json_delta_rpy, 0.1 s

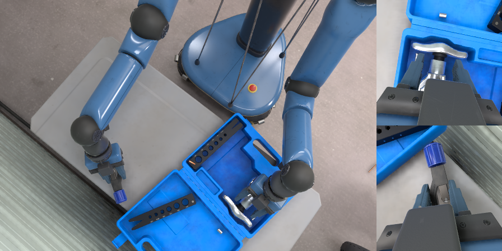R 772 -10 53, 29 41 -86, 81 -58 0, 36. L 596 351 61, 53 -8 -85, -16 -99 -1, 56. Camera 643 166 1015, -13 -10 -99, -62 79 0

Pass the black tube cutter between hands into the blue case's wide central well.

{"right": {"position": {"x": 0.3, "y": -0.4, "z": 10.0}, "grip": 0.00}, "left": {"position": {"x": -0.2, "y": -0.7, "z": 9.9}}}
